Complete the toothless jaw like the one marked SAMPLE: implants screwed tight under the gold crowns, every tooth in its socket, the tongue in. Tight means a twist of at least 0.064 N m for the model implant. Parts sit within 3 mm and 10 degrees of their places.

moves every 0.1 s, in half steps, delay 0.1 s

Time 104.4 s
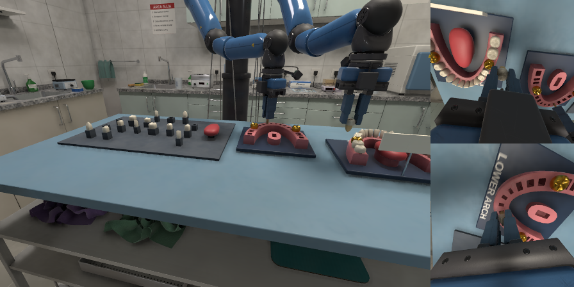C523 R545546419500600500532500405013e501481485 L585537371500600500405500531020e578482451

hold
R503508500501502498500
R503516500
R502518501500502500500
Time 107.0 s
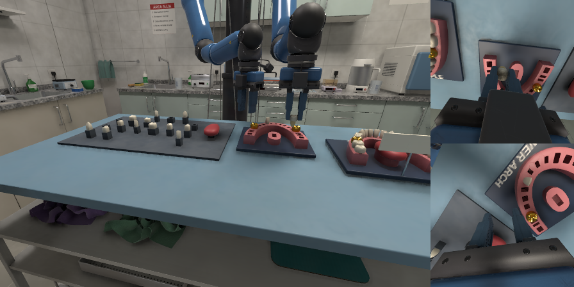C523 R523542423500600500568499427038e488491494 L550538384501600500405501531020e564489462

R377500522500430503500 L405502533
R377502522499430502500 L429500524
R377502522502428501500 L454500515
R376500521502428501500 L477500507
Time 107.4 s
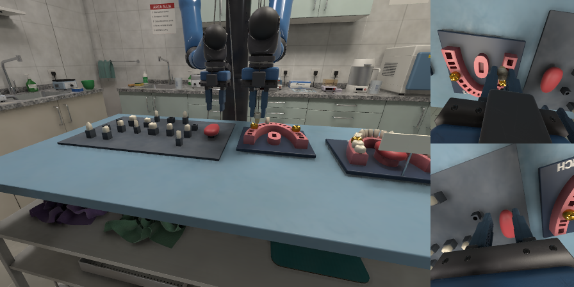C523 R493542429501600499598499481038e473498506 L527538392501600500405501530020e556490465

R376500521500428503500
R376500521499428502500
R376500521499428502500
R376500521500430503500
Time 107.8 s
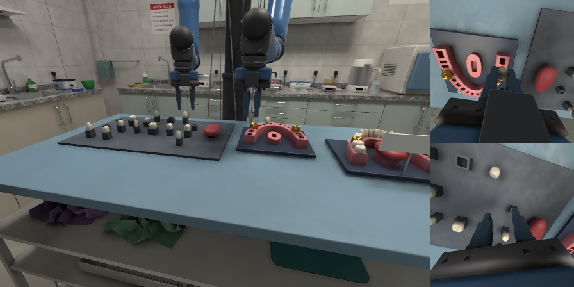C523 R469542433501600500596499529038e468500511 L526538392501600500405501530020e555490466

R376500521500428503500
R376502521500428503500
R377502522500430503500
R384500520500436503500
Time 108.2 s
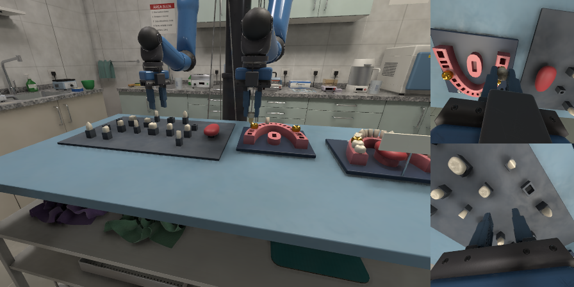C523 R441542438501600500566500575038e462500513 L526538392501600500405501530020e555490466

R399500517500442503500
R423500512499456502500
R450498507500472500500
R476498502502486501500
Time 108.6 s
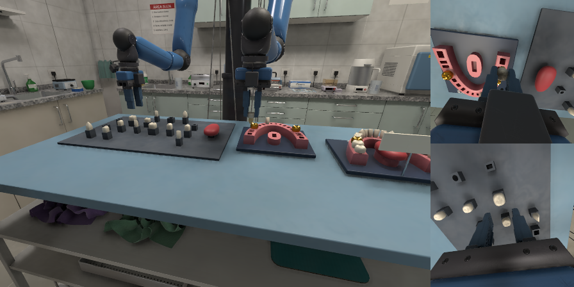C523 R420542442501600500528500596038e456499512 L526538392501600500405501530020e555490466

hold
R500500500
hold
L499500502
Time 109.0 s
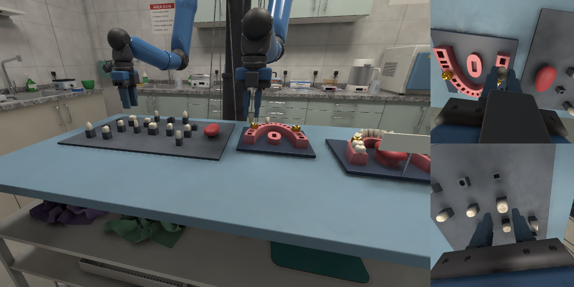C523 R416542443500600500522500597038e455499511 L526538392501600500405501530020e555490466

L499512502499500502500
L499524502
L499534502
L498540499
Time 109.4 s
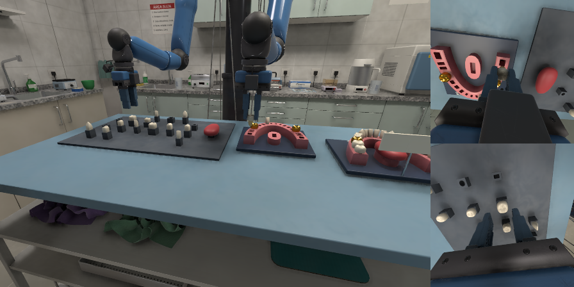C523 R416542443500600500522500597038e455499511 L526541393500600500405500530020e556490466

L500530500
L500514500
L500506500
hold
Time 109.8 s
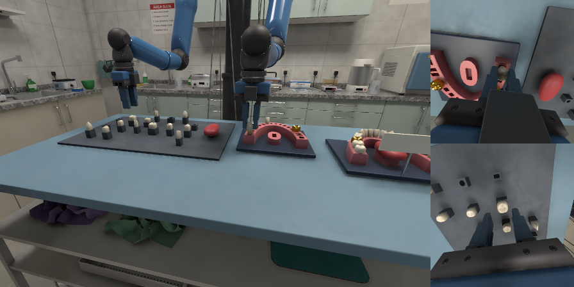C523 R416542443500600500523500597038e455499511 L525547392500600500405500530020e556490466

hold
L500504503
L500512503
L502514501
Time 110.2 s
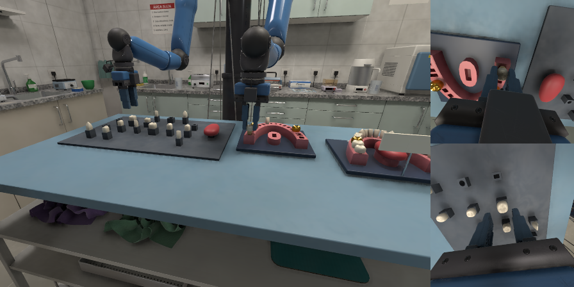C523 R416542443500600500523500597038e455499511 L525549393500600500405500530020e556490467

L502512501500502500514
L500510500500502500509
L500506500
hold
